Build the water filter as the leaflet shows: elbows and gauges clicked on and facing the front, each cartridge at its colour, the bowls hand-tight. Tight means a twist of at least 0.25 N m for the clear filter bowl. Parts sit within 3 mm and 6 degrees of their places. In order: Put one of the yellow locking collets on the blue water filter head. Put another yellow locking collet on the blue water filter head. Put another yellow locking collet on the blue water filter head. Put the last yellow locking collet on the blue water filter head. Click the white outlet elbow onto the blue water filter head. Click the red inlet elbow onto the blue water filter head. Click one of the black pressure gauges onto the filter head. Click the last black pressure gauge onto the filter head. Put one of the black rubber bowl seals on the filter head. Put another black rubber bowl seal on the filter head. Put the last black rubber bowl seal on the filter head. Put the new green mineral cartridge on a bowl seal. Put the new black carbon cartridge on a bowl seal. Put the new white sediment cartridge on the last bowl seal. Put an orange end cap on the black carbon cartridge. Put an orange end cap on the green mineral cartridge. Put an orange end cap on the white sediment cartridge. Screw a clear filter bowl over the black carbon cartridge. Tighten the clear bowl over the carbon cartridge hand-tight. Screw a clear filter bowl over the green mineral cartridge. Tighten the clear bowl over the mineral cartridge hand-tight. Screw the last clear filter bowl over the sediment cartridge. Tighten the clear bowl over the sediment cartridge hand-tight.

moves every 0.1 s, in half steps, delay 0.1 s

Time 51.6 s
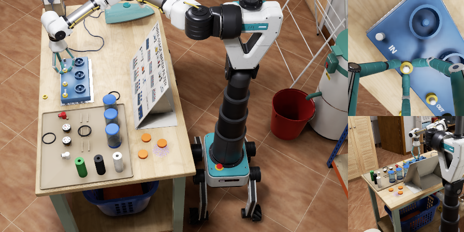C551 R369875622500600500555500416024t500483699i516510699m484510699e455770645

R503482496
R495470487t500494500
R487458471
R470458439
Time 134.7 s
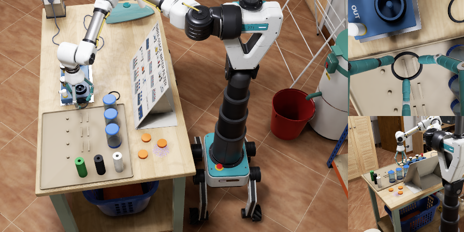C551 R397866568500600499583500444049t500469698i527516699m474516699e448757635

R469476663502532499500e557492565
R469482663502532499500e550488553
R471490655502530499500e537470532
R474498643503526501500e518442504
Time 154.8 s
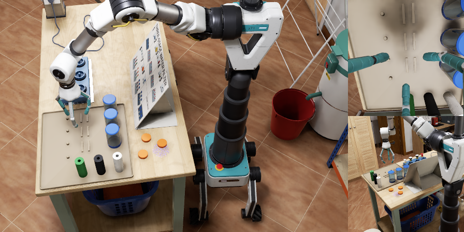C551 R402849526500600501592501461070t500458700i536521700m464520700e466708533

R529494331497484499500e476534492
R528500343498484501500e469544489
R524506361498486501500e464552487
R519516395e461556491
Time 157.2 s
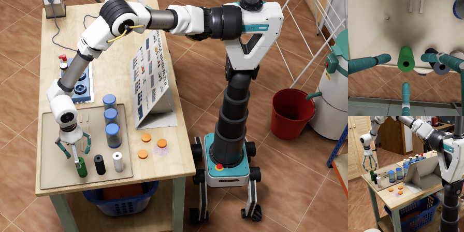C551 R409856483500600500597500474061t500463700i532519700m468519700e459719531

R502538504t500505499i494496499m506497499
R504530503t500514497i483490495m517490496
R504520503t500503499i496498499m504498499
R503510501t500497501i505503501m496502501
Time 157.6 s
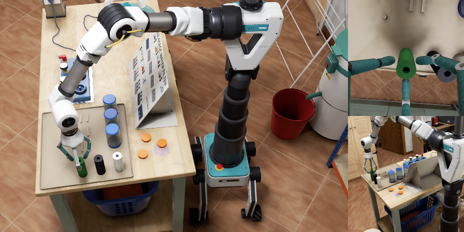C551 R409862484500600500597500474035t500474698i520511697m479512697e457724530

Ri510506503m491506503
Ri505503501m495503501
Rm499501500
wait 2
Rt500505500i496498500m504498500
hold
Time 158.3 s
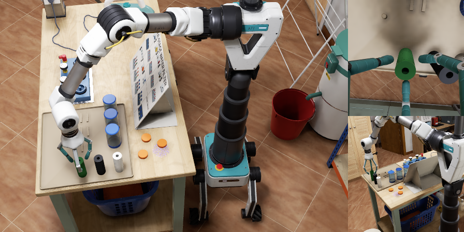C551 R409863483500600500597500474052t500468699i528516699m472516699e457725529

Ri496498500m504498500
Rt500504500i496498500m504498500
Rt500504500i496498500m504498500
Rt500504500i496498500m504498500
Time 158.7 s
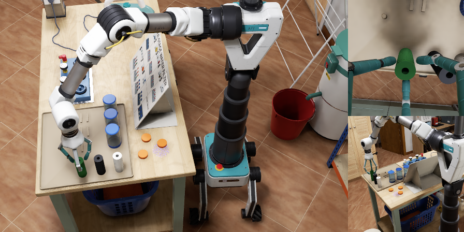C551 R409863483500600500597500474041t500473699i524514699m476514699e457725529

Rt500504500i496498500m504497500
Rt500504500i496497500m504497500
Rt500499500i500499500m500499500
Rt500504498i495497498m505497498
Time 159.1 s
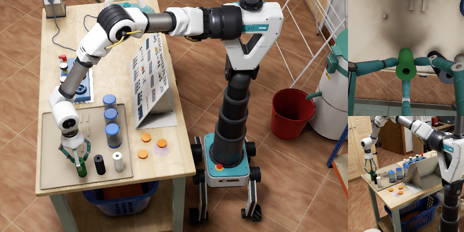C551 R409863483500600500597500474032t500477700i520512700m480511700e457725529

Rt500509497i490494496m510495496
Rt500512496i486492495m514493495
R502494504
R502488504t500510498m513492496
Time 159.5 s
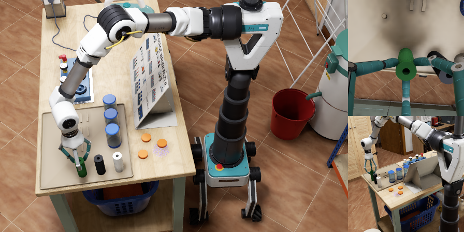C551 R409863483500600500597500474030t500478698i519511699m482511699e457725529

R502480504
R504472503
R501462511
R500452525500498500500
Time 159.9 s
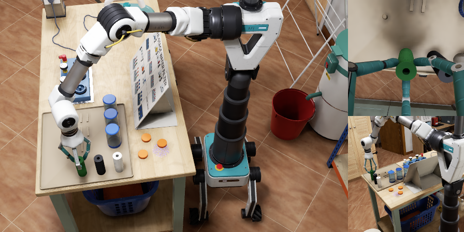C551 R409862484500600499597500474030t500479699i519511699m482511699e457724530

R495446555
R490444589500496500500
R485448621
R480454646500496500500
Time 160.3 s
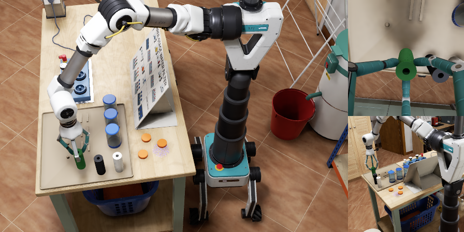C551 R408854490500600499597500475030t500479699i519511699m482511699e458717536

R478460661502494499500e484458594
R477466666502494499500
R478470668503494501500
R476472669503494501500
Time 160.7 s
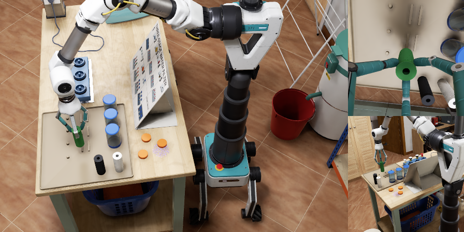C551 R404848514500600499598500478030t500479699i519511699m482511699e456707552

R477474670502494499500
R477476670502494499500
R477480670500494500500
R477482670501494502500
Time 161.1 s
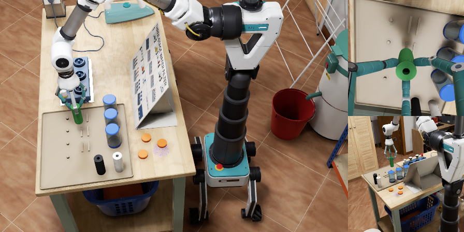C551 R400844541500600499598500481030t500479699i519511699m482511699e456702569

R479484670500494500500
R477488670502494499500
R479494662502494499500
R481502648
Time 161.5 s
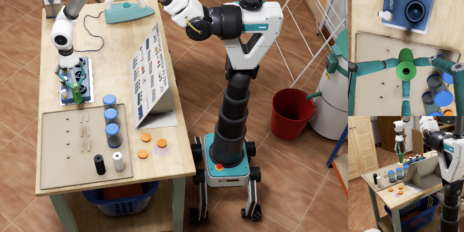C551 R396841568500600499599500485030t500479699i519511699m482511699e456701587

R485512621503496501500
R488520590
R496526556
R497524529
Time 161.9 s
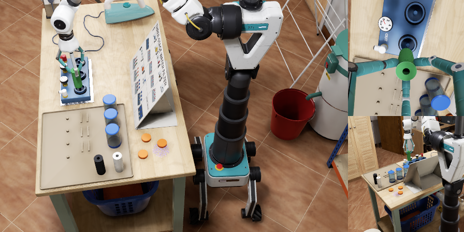C551 R393843589500600499599500487030t500479699i519511699m482511699e456703598

R499518512
R501510502
R504506498
hold
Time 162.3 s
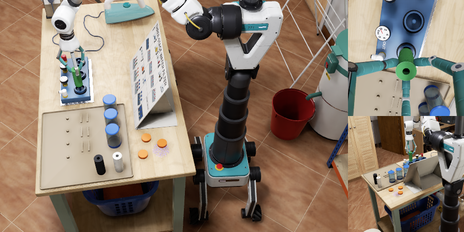C551 R392847593500600500599500487030t500479699i519511699m482511699e454706600

hold
hold
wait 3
R503496496
hold
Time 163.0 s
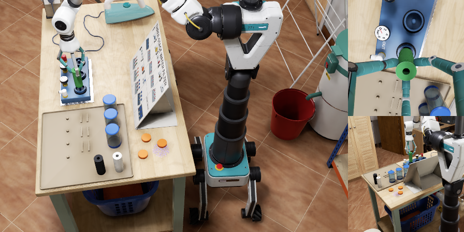C551 R392847593500600500599500487030t500479699i519511699m482511699e454706600

hold
hold
hold
R504500498
R505504497
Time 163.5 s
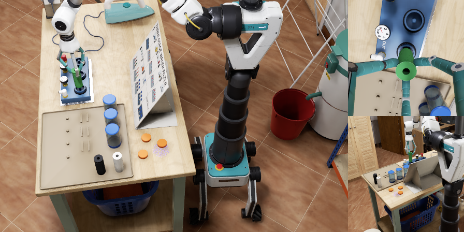C551 R392847592500600500599500487030t500479699i519511699m482511699e454706600

R505508497502500499500
R504512498
R502516499
R502522499
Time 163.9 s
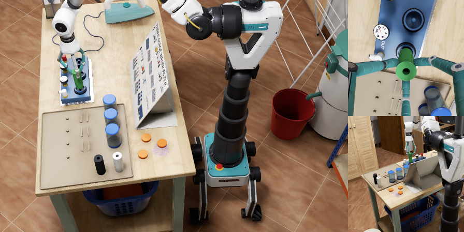C551 R392849592501600501599500487030t500479699i519511699m482511699e453707599

R504528500
R504528500
R504524500
R502516499501500502500
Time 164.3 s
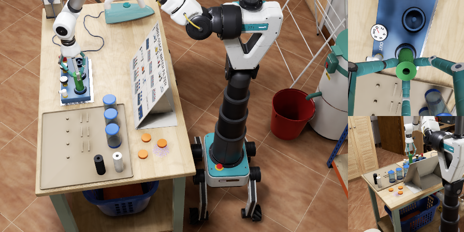C551 R392854592501600501599499487030t500479699i519511699m482511699e451710599

hold
hold
hold
hold
Rt500505499i493496498m507496498
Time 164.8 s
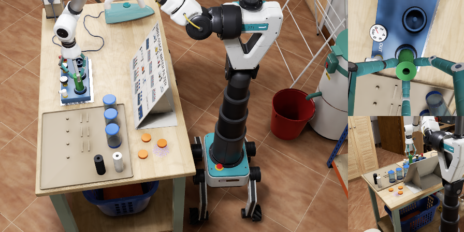C551 R392856592500600501599500487032t500478699i520512700m481512700e450711599

Rt500501500i500500501m500500501
R504496498t500499500i501500500m499500500
R504494498t500498500i501501500m499501500
Ri502501499m498501499
R503492501t500498500m498501500
R503488501t500492500i507504500m493504500
R504480498
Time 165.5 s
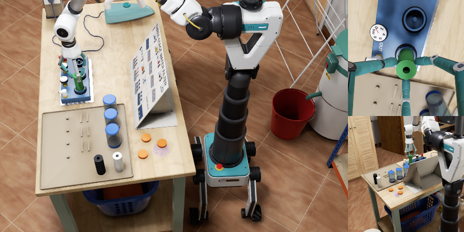C551 R392855592500600501599500487037t500475699i522513699m478513699e450711599

R505464493500498500500m495503500
R509446479500496500500t500498500m498501500
R519432450500492500500
R530426416500488500500
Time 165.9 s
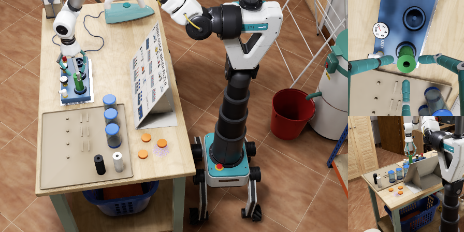C551 R393850590500600501599500488051t500468699i528516699m473516699e452708598

R545438379500484500500
R553454352499480498500
R559472338497476499500
R558486331497476499500
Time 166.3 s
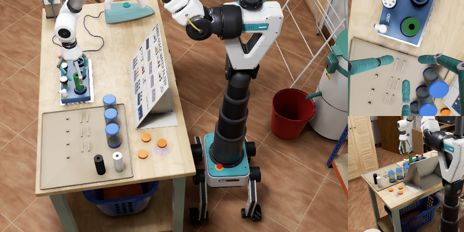C551 R399840572500600501600500497051t500468699i528516699m472516699e458699590

R560496331497476499500e500500410
R560504331497476499500
R562508330497476499500
R563512331497476499500
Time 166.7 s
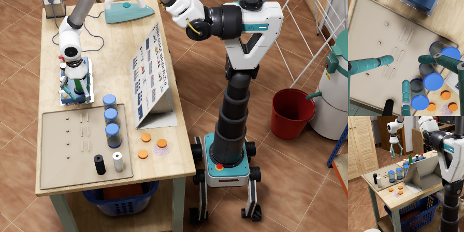C551 R408840544500600501599500511051t500468699i528516699m472516699e460697576

R561514332497476499500
R561518332499476498500
R562522334500476500500
R561526337498476501500
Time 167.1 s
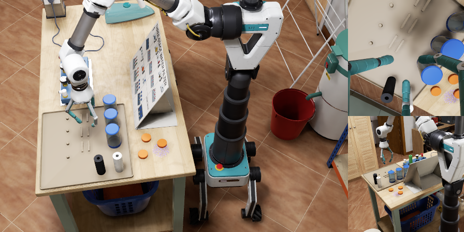C551 R417842517500600501597500524051t500468699i528516699m472516699e461699560

R557532350498478501500
R549536370497480499500
R536538402497486499500e481558442
R526538434497490499500e476554463
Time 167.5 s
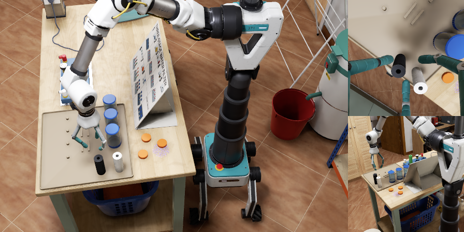C551 R425848493500600501593500536051t500468699i528516699m472516699e462706544

R515532465
R509522486
R504510495
hold
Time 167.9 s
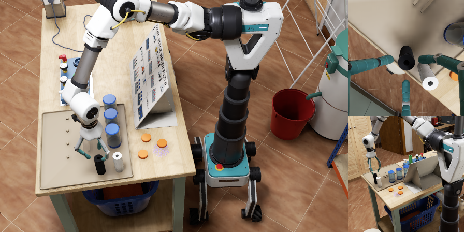C551 R427853486500600500592500539051t500468699i528516699m472516699e460712538

hold
R502498504
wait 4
R503496505
hold
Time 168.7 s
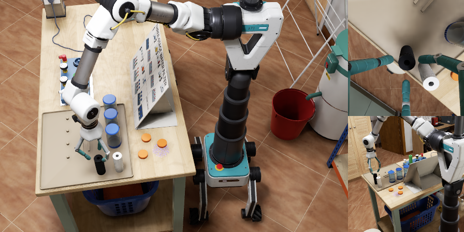C551 R428854486500600500592500539051t500468699i528516699m472516699e459712538

hold
R502498504
R502498504
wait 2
R502508504
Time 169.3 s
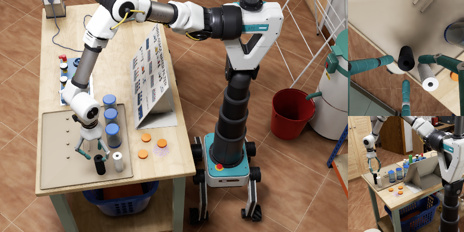C551 R427854487500600500592500539051t500468699i528516699m472516699e459712539

R502520504
R502534504
R502540504
R502538504
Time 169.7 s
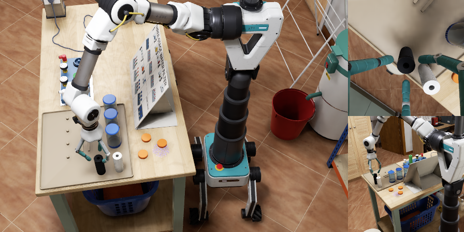C551 R427858487500600500592500539051t500468699i528516699m472516699e458714538

R504530503
R502520504
hold
hold
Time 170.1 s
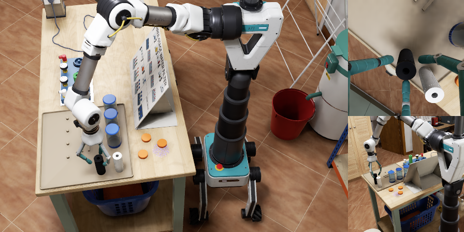C551 R427863487500600500592500539051t500468699i528516699m472516699e456718536

R504500503
hold
hold
hold
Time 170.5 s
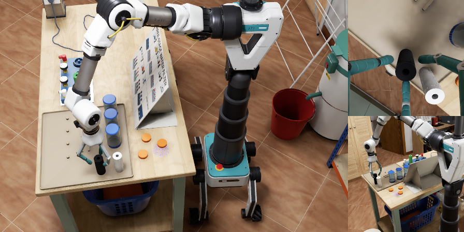C551 R427863487500600500592500539051t500468699i528516699m472516699e456718536

hold
Rt500505500i496497500m504498500
hold
Rm504498500
Rt500504500i496498500m504498500
Rt500504500i496498500m504498500
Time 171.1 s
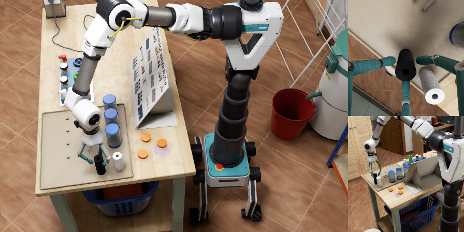C551 R427864487500600500592500539042t500472699i524514699m476514699e456718536

Rt500504500i496498500m503498500
Rt500504500i496498500m503498500
Rt500504500i496498500m504497500
Rt500499500i496498500m499500500
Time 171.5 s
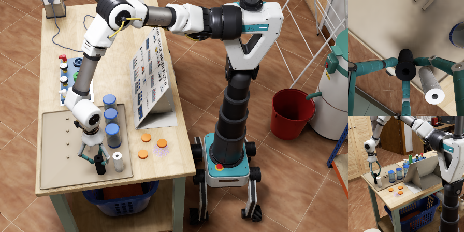C551 R427864487500600500592500539033t500477699i519511699m480512699e456718536

Rt500503499i496497499m504497499
Rt500508498i491495497m510494497
Rt500509498
R501494502i492495497
R502490504t500507498
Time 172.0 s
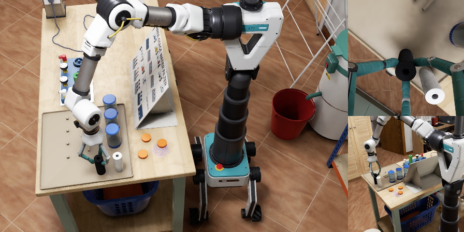C551 R427863487500600500592500539030t500478699i518511699m480511699e456718536

R502480504
R504472503
R499458507
R491446516
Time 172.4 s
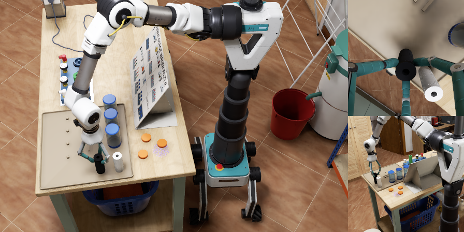C551 R427861487500600500592500539030t500479699i518511699m481512699e457717537

R474434536t500508498i490494496m511493496
R453426561t500509498i489493496m513493496
R436422588t500510497i487492495m514492495
R420424610
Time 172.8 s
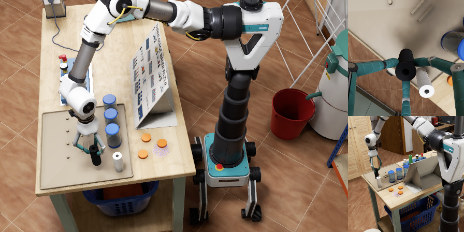C551 R422851493500600500592500539030t500479699i518510699m481512699e457711543

R415430626e483474597
R416434637e485478596
R419438642e490482596
R424442648e491486595
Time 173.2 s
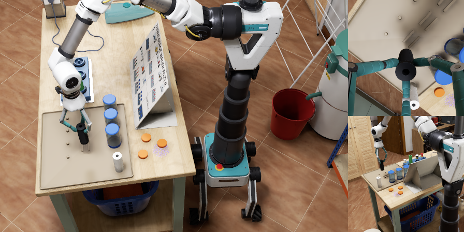C551 R409840512500600499592500539030t500479699i518510699m481512699e456705559

R431446652
R437448655
R443450657
R449452660
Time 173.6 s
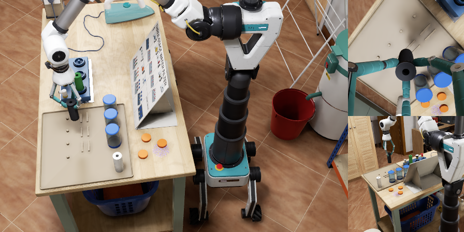C551 R397832536500600499592500539030t500479699i518510699m481512699e456701576

R455456664
R464460668
R471466672
R478472672
